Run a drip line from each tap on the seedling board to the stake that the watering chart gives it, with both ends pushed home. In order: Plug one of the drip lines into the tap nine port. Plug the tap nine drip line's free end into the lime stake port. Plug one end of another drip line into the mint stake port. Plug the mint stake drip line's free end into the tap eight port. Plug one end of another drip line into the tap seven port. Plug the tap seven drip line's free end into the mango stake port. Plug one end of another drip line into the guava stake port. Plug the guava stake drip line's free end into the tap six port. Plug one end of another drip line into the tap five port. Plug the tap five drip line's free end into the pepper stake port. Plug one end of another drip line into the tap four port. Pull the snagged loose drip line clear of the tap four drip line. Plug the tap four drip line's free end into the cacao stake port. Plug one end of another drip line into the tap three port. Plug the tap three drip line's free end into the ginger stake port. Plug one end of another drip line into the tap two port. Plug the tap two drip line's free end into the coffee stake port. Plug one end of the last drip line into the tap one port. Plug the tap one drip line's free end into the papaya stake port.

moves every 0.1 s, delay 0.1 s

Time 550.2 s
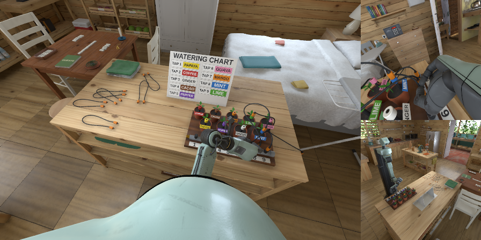C553 R586661334559561554568499427000t523543630i526565632m508553577r487550569e503667252

R499505500m500501499r500501498
R500506500
R500506501
R500506501
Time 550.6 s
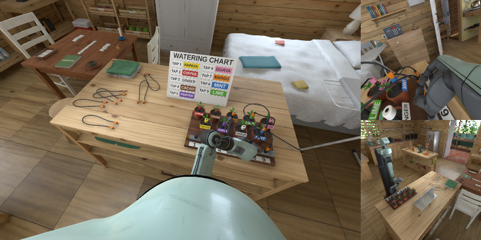C553 R586662334559560554568499427000t524543630i526565632m508554576r487551567e503667252

R500506500
R500507500
hold
R500507500
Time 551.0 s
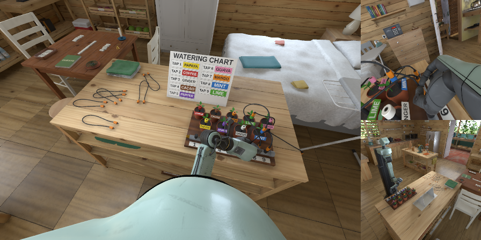C553 R586662334559560554568499427000t525543630i526565632m508554576r487551567e503667252

R500507500
R501507501
R501508501
R501509501
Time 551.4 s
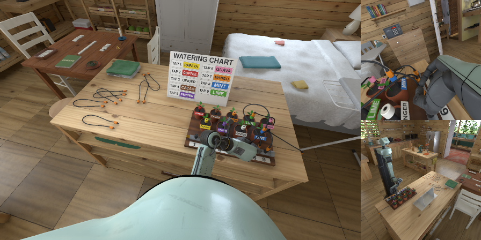C553 R586663334559560554568499427000t525542629i526565631m508554576r487551567e503667252

R501510501
hold
R501511501
hold
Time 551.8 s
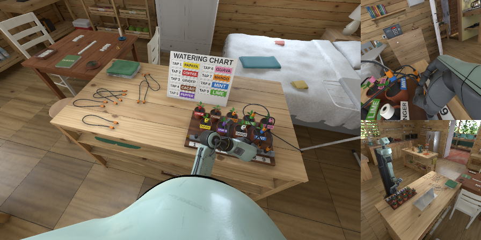C553 R586663334559560554568499427000t525542629i526565631m508554576r487551567e503667251

hold
R501511502
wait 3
R501509502t498508496i501493496m500500501r500500501
R501506502t497501498i499502498m500499506r500498506
R501504502t497494500i498511500m500498512r500497510
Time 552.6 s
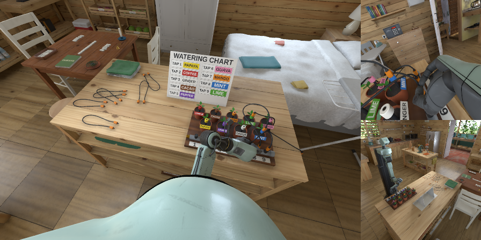C553 R586663334559560554568499427000t525542629i526565631m508554576r487551568e503667251

R501502501t497491501i498514500m500500509r500499509
R500501500t497489503i498514502m499500507r500499507
R500500500t497489502i499506500m499500504
R499498500t499497500i499501500
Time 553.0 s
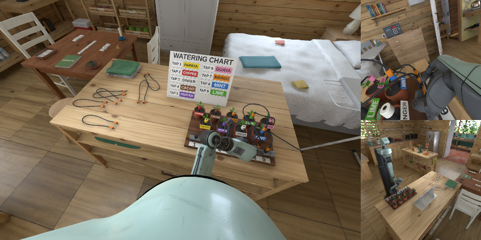C553 R585663334559561553568499427013t523534629i524580631m508553588r487549579e503667251

R498498499t500501499m500500501
R496498497i500499500
R494497495
R492497493
